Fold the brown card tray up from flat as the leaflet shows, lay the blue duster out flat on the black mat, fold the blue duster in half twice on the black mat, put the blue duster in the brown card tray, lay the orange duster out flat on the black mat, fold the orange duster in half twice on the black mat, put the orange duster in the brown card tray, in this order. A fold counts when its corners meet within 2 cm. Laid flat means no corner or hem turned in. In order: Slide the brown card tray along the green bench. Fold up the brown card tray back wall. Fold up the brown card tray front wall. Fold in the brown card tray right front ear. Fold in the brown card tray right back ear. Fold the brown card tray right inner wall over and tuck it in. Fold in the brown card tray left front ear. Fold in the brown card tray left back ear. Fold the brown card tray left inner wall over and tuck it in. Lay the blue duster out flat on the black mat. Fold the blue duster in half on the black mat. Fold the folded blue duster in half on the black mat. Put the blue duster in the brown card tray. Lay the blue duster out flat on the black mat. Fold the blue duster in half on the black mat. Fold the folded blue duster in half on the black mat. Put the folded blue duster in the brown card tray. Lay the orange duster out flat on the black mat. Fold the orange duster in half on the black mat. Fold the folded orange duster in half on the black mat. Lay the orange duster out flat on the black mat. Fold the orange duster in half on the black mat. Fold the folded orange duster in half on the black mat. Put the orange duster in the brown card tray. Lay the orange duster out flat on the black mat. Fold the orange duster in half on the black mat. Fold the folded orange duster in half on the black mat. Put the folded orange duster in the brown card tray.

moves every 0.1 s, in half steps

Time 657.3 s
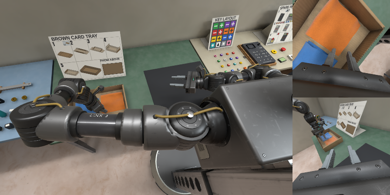C561 R544653362410535526528500596041e666646373 L447695338528596509559491420032e436591282

L492506497514536492500
L492506497514538492497
L494508497514538492500
L494508499514536492500
L496506499511530494500
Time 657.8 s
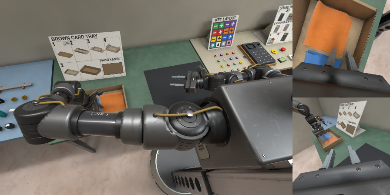C561 R544653362410535526528500596041e666646373 L446697337537592510531498405029e436592284

L496502497509522495500
hold
L500500498502504498503
L500500500
hold
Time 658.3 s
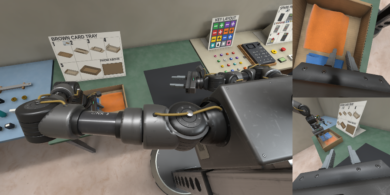C561 R544653362410535526528500596041e666646373 L445697337540591510523500403029e436592285

hold
L500500500500500500496
hold
hold
L510500502497500506495
L518500503494500511491
